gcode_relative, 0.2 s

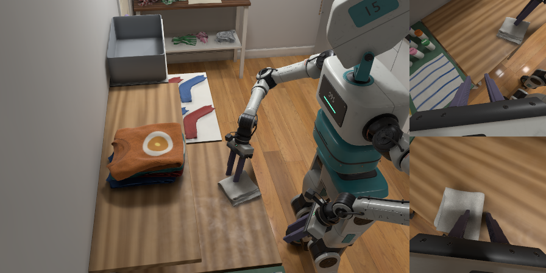R 461 -91 788, 25 29 -92, 37 -91 -19, 48. L 350 309 912, 41 -29 -86, -58 -82 0, 40. Base. Camera 751 1005 2006, -11 -74 -66, -99 15 0

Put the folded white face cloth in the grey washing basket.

T1 G91 G1 X-0.9 Y0.1 Z-2.4
